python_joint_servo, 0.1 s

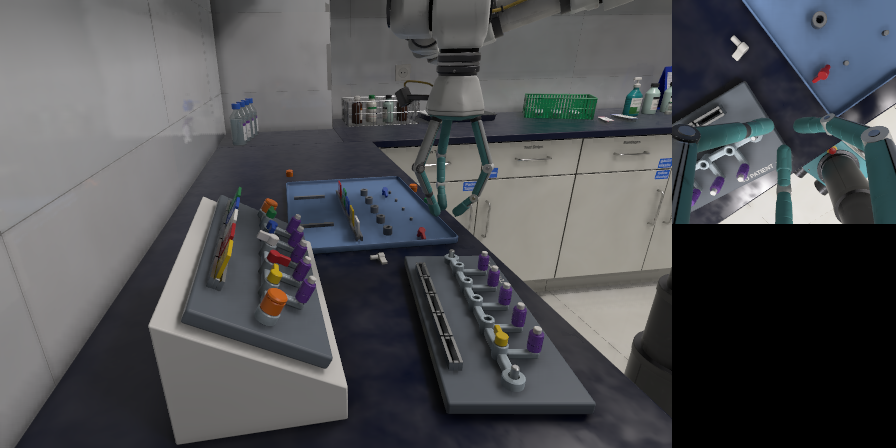R joints 63 46 -68 106 -108 96 45, 462 -153 94, 0 0 -100, -98 -18 0, 24, tips 0 -19 199, 16 9 199, -16 9 199. Torso joints 441. Base. Camera 827 387 326, -29 -88 -38, -95 32 -2
arm.servo_j([1.103, 0.809, -1.195, 1.844, -1.883, 1.675, 0.778])
arm.gripper.move(0.024)
arm.move_thumb(0.000, -0.019, 0.199)
arm.move_index(0.016, 0.009, 0.199)
arm.move_middle(-0.016, 0.009, 0.199)
torso.move(0.441)
base.move(0.000, 0.000, 0.000)

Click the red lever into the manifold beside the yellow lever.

arm.servo_j([1.074, 0.966, -1.197, 1.854, -1.857, 1.604, 0.439])
arm.move_index(0.016, 0.009, 0.200)
